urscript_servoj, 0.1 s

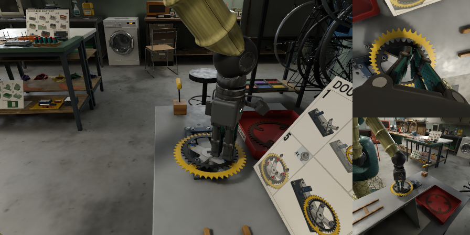R joints 164 13 -35 116 -2 -43 -130, 526 -568 966, 0 0 -100, -100 -8 0, 9. Torso joints 507. Base. Camera 75 -714 1312, 74 46 -48, 53 -85 0
servoj([2.8558, 0.2352, -0.6057, 2.0305, -0.0315, -0.7446, -2.2752])
rq_move(234)
set_torso([0.507])
set_base([0.000, 0.000, 0.0000])

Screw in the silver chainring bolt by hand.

servoj([2.7735, 0.1391, -0.6741, 2.0166, 0.1813, -0.7585, -1.9502])
rq_move(238)
set_base([0.000, 0.000, -0.0001])
